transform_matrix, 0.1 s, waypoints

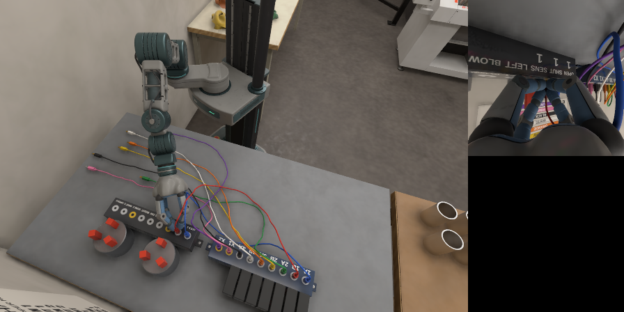R 616 380 72, 48 68 -56, -35 73 58, 7, tips 0 -12 157, 13 0 158, 0 14 158, -14 0 158. Base. Camera 672 662 806, -42 -36 -83, -67 74 2
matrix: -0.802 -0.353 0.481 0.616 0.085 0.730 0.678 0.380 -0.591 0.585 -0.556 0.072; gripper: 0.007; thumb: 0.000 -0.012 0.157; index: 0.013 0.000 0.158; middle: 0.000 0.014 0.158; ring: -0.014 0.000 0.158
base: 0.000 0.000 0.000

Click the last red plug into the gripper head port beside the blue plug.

matrix: -0.832 -0.323 0.450 0.614 0.044 0.771 0.635 0.378 -0.552 0.549 -0.628 0.059; gripper: 0.000; index: 0.012 0.000 0.157; middle: 0.000 -0.024 0.129; ring: 0.025 0.000 0.129
base: -0.001 0.000 0.000
